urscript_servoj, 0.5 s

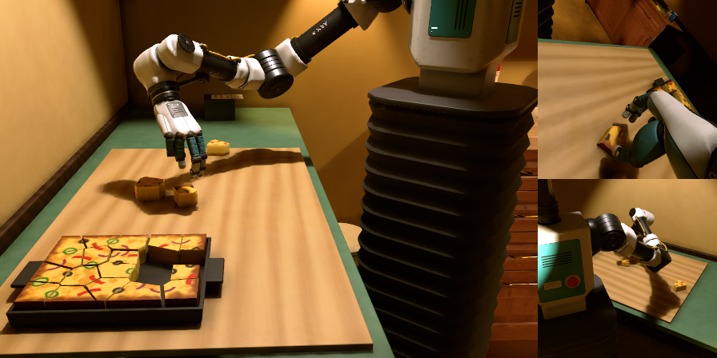R joints 19 46 89 80 -95 -65, 439 -392 93, 0 0 -100, 31 95 0, 48, tips 15 16 125, 23 78 125, 6 78 125, -10 40 66, -21 39 59. Torso joints 423. Base. Camera 1123 323 439, -75 -56 -36, -60 80 1
servoj([0.3385, 0.7943, 1.5615, 1.4023, -1.6530, -1.1313])
rq_move(129)
set_thumb([0.015, 0.016, 0.125])
set_index([0.023, 0.078, 0.125])
set_middle([0.006, 0.078, 0.125])
set_ring([-0.010, 0.040, 0.066])
set_little([-0.021, 0.039, 0.059])
set_torso([0.423])
set_base([0.000, 0.000, 0.0000])

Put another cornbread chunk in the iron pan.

servoj([0.3645, 0.7006, 1.4275, 1.2987, -1.6385, -1.2464])
rq_move(92)
set_thumb([0.015, 0.009, 0.125])
set_index([0.023, 0.085, 0.125])
set_middle([0.006, 0.085, 0.125])
set_ring([-0.010, 0.040, 0.065])
set_little([-0.022, 0.039, 0.059])
set_base([0.000, 0.000, -0.0003])
